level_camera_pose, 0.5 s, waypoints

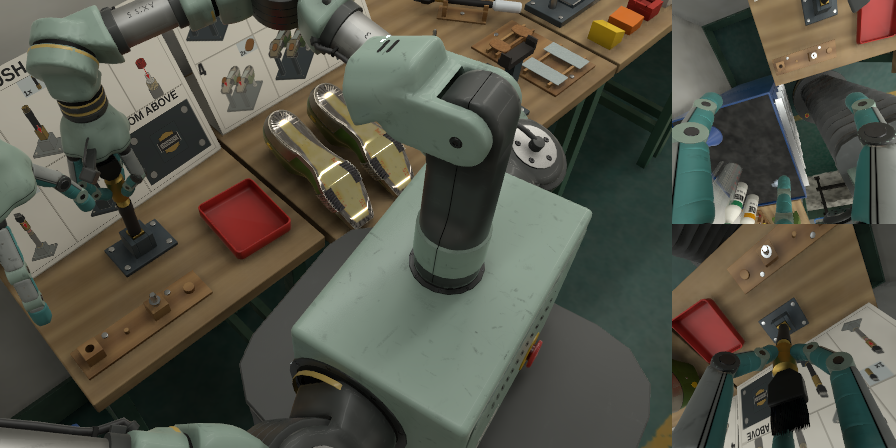R -334 737 664, 0 100 -1, -94 0 35, 20, tips 0 -16 146, 15 8 146, -19 9 147. L -329 559 411, 0 100 0, 56 0 83, 142, tips 0 82 147, 71 -41 147, -71 -41 147. Base. Camera 895, -1 78 62, 100 1 0
R417684416500600499406500535020t500500500i500500500m500500500 L418640353500600500556500583142t500500500i500500500m500500500 B500500500

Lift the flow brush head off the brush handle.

R417679416500600499406500535007t500505498i494500498m509494496
